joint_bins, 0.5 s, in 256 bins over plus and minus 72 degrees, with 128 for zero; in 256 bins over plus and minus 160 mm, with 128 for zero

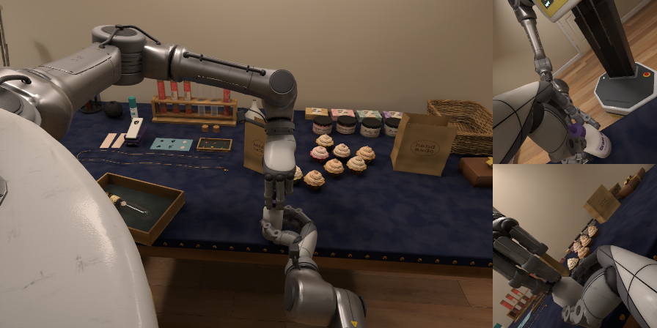R joints 27 11 -47 79 -138 3 -108, 567 213 57, 4 100 -9, 100 -4 0, 39, tips 14 20 134, 25 75 135, 7 76 135, -11 76 131. L joints 70 61 -73 98 126 -75 -90, 560 218 108, 1 -6 -100, 66 75 -4, 17, tips 15 -29 134, 26 -62 135, 5 -63 135, -11 -47 60. Torso joints 680. Camera 78 -228 631, 56 62 -55, 75 -66 2

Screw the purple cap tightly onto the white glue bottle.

128 128 128 128 128 128 128 59 128 129 127 128 128 128 128 128 128 128 128 128 128 127 128 126 128 125 125 5 127 128 128 128 128 128 128 128 128 128 128 128 128
